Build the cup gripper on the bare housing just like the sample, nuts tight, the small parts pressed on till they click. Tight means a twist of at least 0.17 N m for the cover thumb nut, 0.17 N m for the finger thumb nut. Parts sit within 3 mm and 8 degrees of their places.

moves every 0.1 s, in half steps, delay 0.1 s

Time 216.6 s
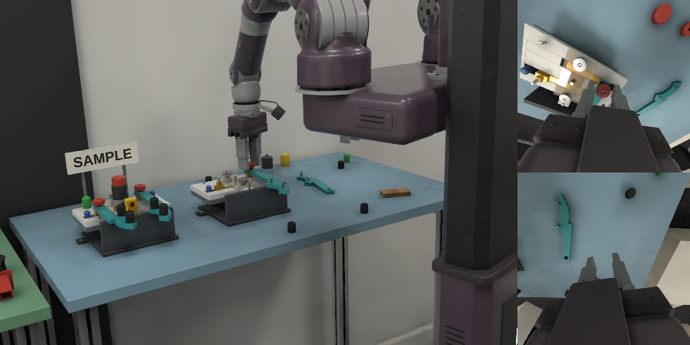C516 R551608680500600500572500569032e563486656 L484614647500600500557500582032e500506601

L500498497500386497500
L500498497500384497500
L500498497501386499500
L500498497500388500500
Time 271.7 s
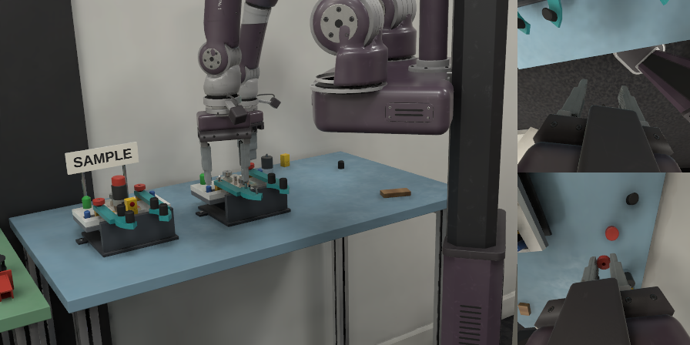C516 R481616682500600501435499576024e505496663 L475593550500600500599500517060e492468543

R479468408499418499500
R479472408499416499500
R479474408500416500500
R479478408500416500500
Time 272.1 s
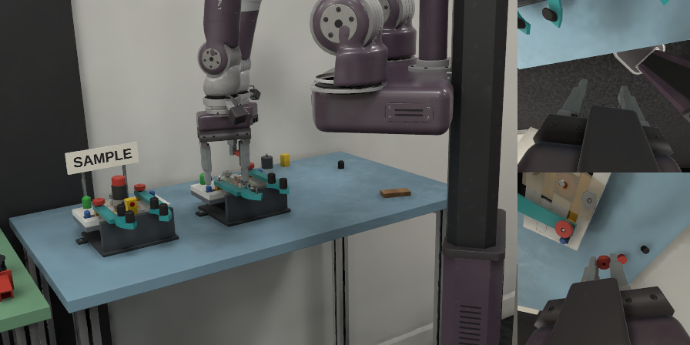C516 R476608662500600501402500519024e500486647 L475594550500600500599500517060e492468543

R477482407499416499500
R479488405499416499500
R477492407500414500500
R479496408500416500500
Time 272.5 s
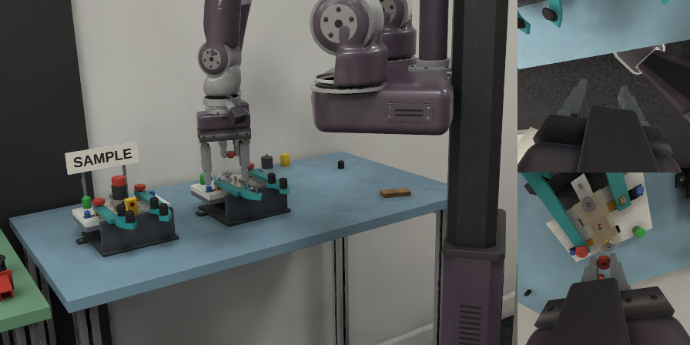C516 R472605645500600501406500467024e497484637 L475594550500600500599500517060e492468543

R481502414499422499500
R483508424497430500500
R487516445497448500500
R493520465499468501500
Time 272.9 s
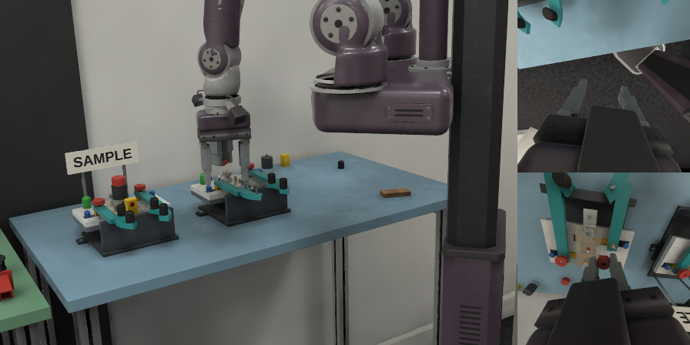C516 R468606626500600501442501418024e494485623 L475594550500600500599500517060e492468543

R497514483499486501500
hold
hold
hold
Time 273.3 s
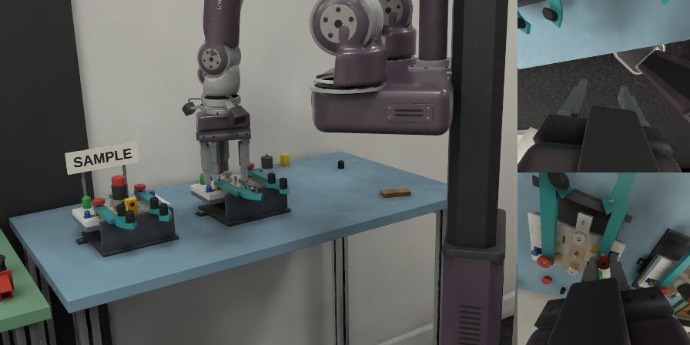C516 R467609623500600500450500413024e493487622 L475594550500600500599500517060e492468543

hold
hold
R503502503
R503506506
R503506506
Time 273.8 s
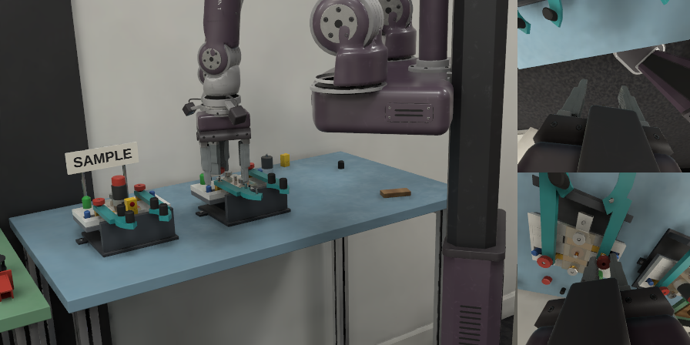C516 R467609623500600500450500413024e493487622 L475594550500600500599500517060e492468543

R503506503
R503508500
R501508499
R503506500
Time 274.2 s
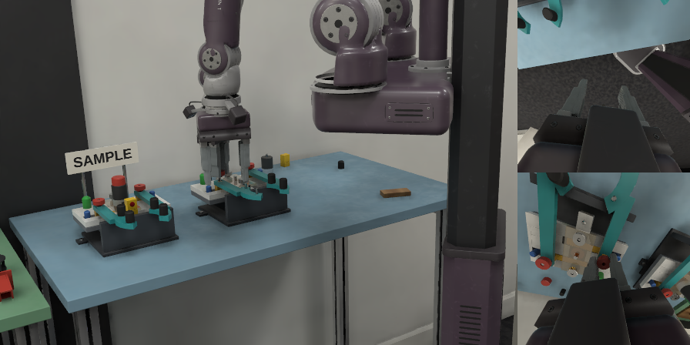C516 R467611624500600500450500413024e492489622 L475594550500600500599500517060e492468543

R501506501
R501506501
R503506500
R503504500
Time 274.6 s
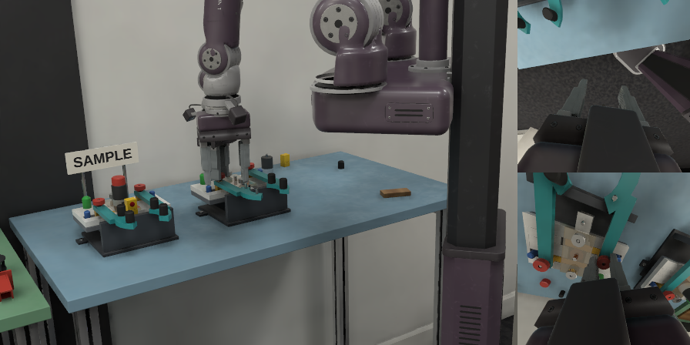C516 R467613624500600500450500413024e491490622 L475593550500600500599500517060e492468543

R503498500
hold
hold
hold
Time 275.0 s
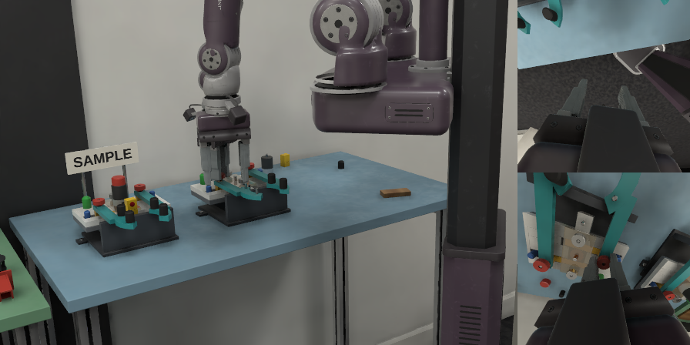C516 R467613624500600500450500413024e492490622 L475594550500600500599500517060e492468543

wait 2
R501498499500548500500
R500498497499596501500
R499498499499614501500
R499498499499616501500
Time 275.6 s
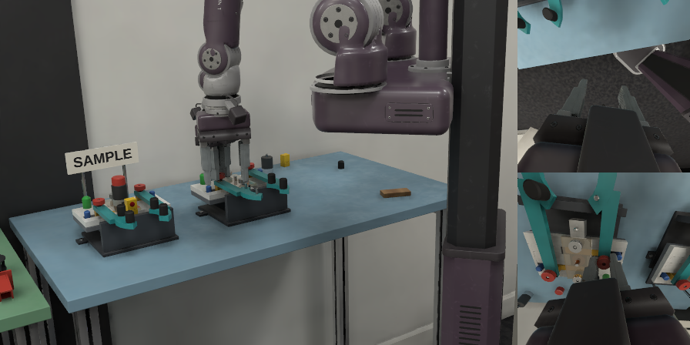C516 R467613624500600500424500435024e492490622 L475594550500600500599500517060e492468543

R501500499499616501500
R501500499499618501500
R501500499499620501500
R501498499499620501500
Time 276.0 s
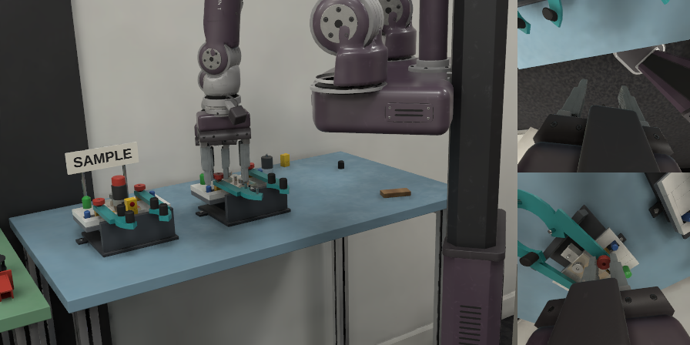C516 R466613624500600501401500514024e492490622 L475594550500600500599500517060e492468543

R501498499497618503500
R501500499497616503500
R501500499497618500500
R500500500497616500500
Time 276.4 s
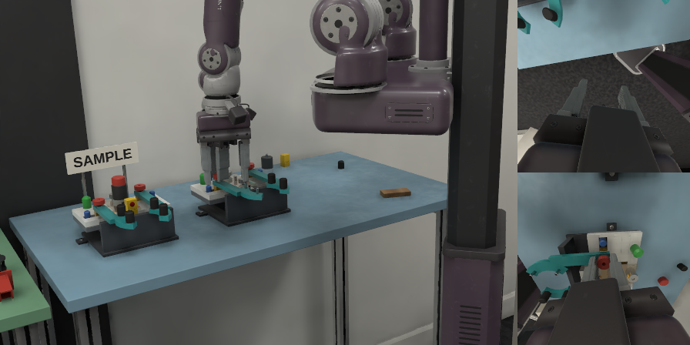C516 R466613623500600500456500590024e492491622 L475594550500600500599500517060e492468543

R501500501499616501500
R503500500499618501500
R501500501499618501500
R501500501499616501500
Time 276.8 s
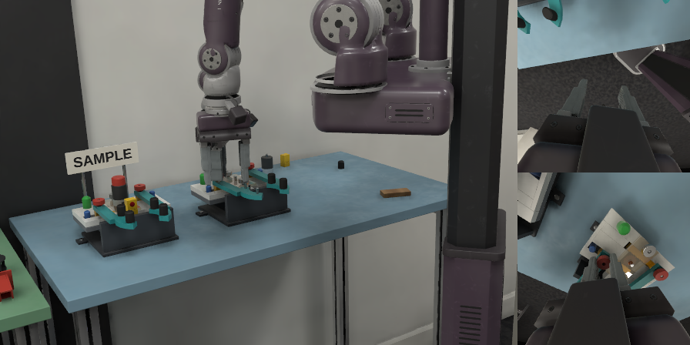C516 R466613623500600500530500595024e492491622 L475594550500600500599500517060e492468543

R501500501499618501500
R501500501499618501500
R501500501499618501500
R503500500497618503500
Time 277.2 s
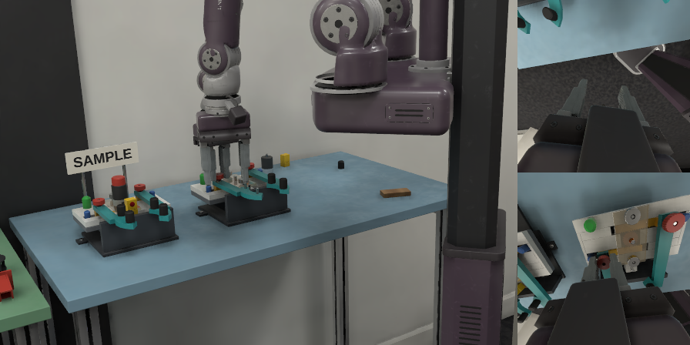C516 R466613623501600500595499530024e492491622 L475594550500600500599500517060e492468543

R503500500497618503500
R503500503499618501500
R503500503499618501500
R501500501499618501500
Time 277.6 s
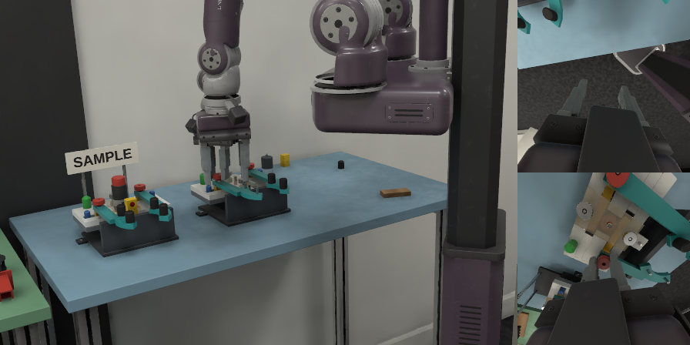C516 R466613623500600500590500456024e492491622 L475594550500600500599500517060e492468543

R503500500500618500500
R503500500500608500500
R503500500499570501500
R503500500500526500500
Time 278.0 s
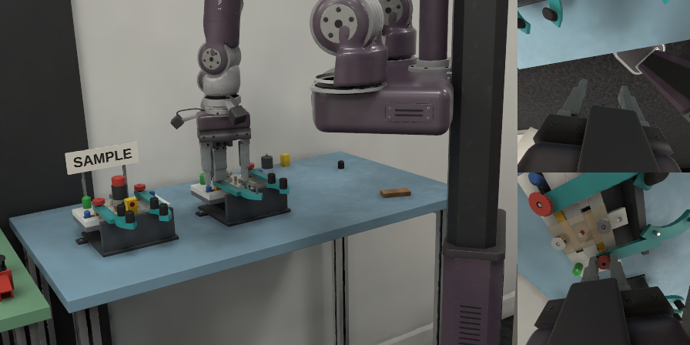C516 R466613623500600500521500402024e492491622 L475594550500600500599500517060e492468543

hold
R503500500500500500500
R503500500500500500515
R503500500500500500509
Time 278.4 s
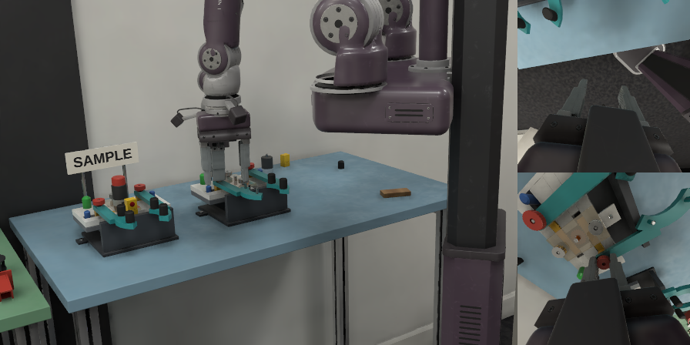C516 R466613624500600500516500401024e492491622 L475594550500600500599500517060e492468543

hold
hold
R501498499500492500500
R501498499500454500500
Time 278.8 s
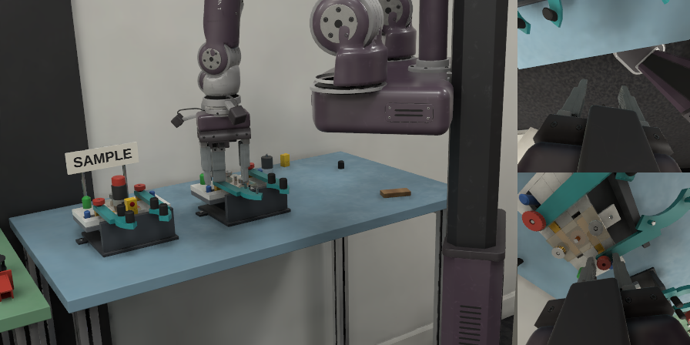C516 R466613624500600500516500401033e492491622 L475594550500600500599500517060e492468543

R503498500500412500500
R503498500500392500500
R503498500501388501500
R501498501503386500500
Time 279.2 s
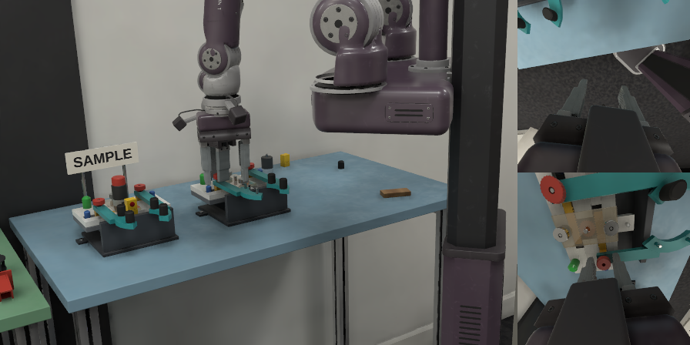C516 R466613623500600500571500429033e492491622 L475594550500600500599500517060e492468543

R503498500501386499500
R503498500501384499500
R500498500500386500500
R500498500500388500500
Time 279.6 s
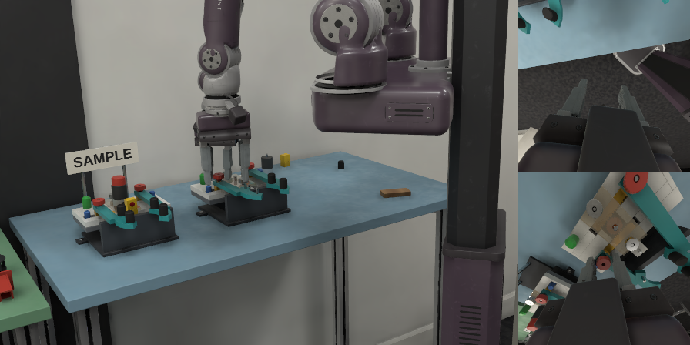C516 R467613623500600500600500495033e492491622 L475594550500600500599500517060e492468543

R503498500500386500500
R503498500500384500500
R503498500503386500500
R503498500503386500500
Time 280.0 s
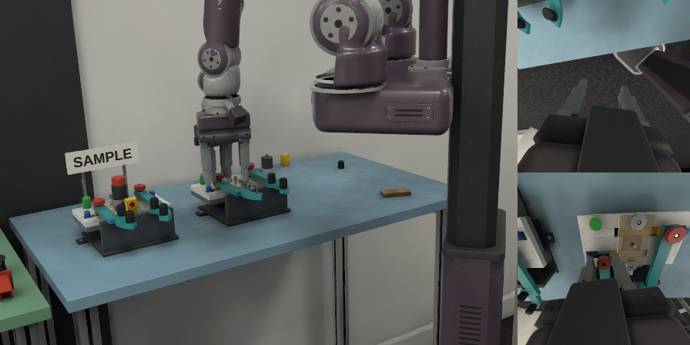C516 R466613623500600500571500570033e492491622 L475594550500600500599500517060e492468543

R503498500501386499500e492498500 Le501500499
R503500500500388500500
R501500501500388500500
R503500500503386500500
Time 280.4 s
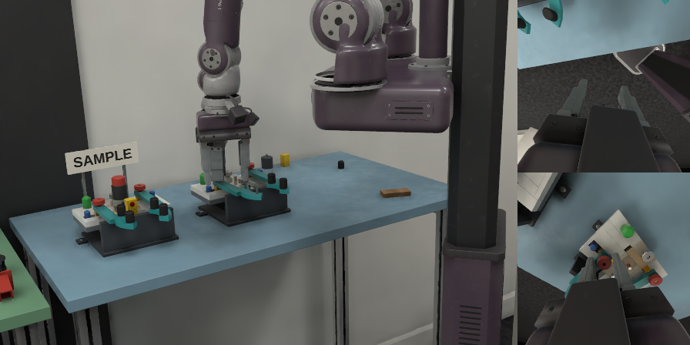C516 R467613623500600500485500599033e491491622 L475594550500600500599500517060e492469543

R501496499503386500500
R501498499500386500500
R500498500500386500500
R501498501501386501500
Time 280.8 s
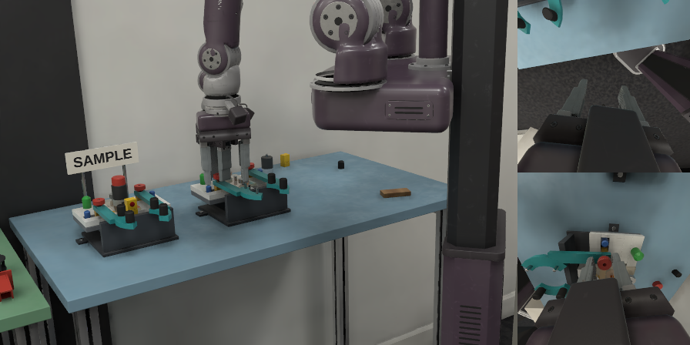C516 R466613623500600500423500564033e492491622 L475594550500600500599500517060e492468543

R503498500501386501500
R503498500501388499500
R503498500503388500500
R503498500501388501500
